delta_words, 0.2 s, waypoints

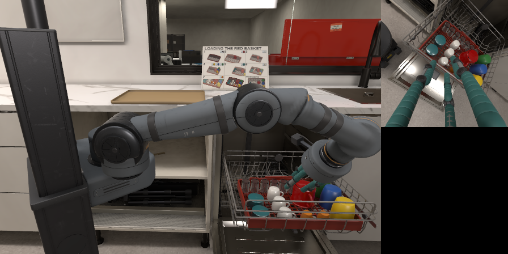R 340 411 634, -6 78 62, 18 -60 78, 45. Base. Camera 958, 0 33 94, 100 0 0

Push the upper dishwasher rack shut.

R left 22 down 22 near 42 tipaway 8 ccw 3 tipright 3 B500500500
